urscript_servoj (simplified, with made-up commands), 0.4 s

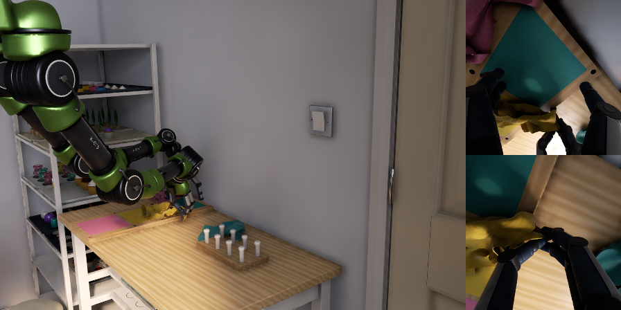R joints -25 30 67 40 -86 80, 618 102 821, 25 12 -96, 49 -87 2, 0, tips 0 -2 144, 12 5 147, -12 -2 144. L joints 6 31 70 -146 78 -58, 692 220 841, 0 0 -100, 61 -79 1, 120, tips 0 69 146, 12 -68 147, -12 -67 147. Torso joints 600. Base. Camera -204 -1303 1383, 59 78 -21, 80 -60 -3
right: servoj([-0.4282, 0.5224, 1.1652, 0.6988, -1.4962, 1.3964])
right: rq_move(255)
right: set_thumb([0.000, -0.002, 0.144])
right: set_index([0.012, 0.005, 0.147])
right: set_middle([-0.012, -0.002, 0.144])
left: servoj([0.0964, 0.5351, 1.2236, -2.5507, 1.3688, -1.0136])
left: rq_move(13)
left: set_thumb([0.000, 0.069, 0.146])
left: set_index([0.012, -0.068, 0.147])
left: set_middle([-0.012, -0.067, 0.147])
set_torso([0.600])
set_base([0.000, 0.000, 0.0000])

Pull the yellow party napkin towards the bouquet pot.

right: servoj([-0.4120, 0.4761, 1.2231, 0.7900, -1.3268, 1.5985])
right: set_thumb([0.000, 0.028, 0.123])
right: set_index([0.012, -0.024, 0.130])
right: set_middle([-0.012, -0.022, 0.131])
left: servoj([0.0859, 0.5328, 1.2068, -2.5596, 1.3511, -1.0141])
left: rq_move(14)
left: set_thumb([0.000, 0.070, 0.146])
set_base([0.000, 0.000, -0.0001])
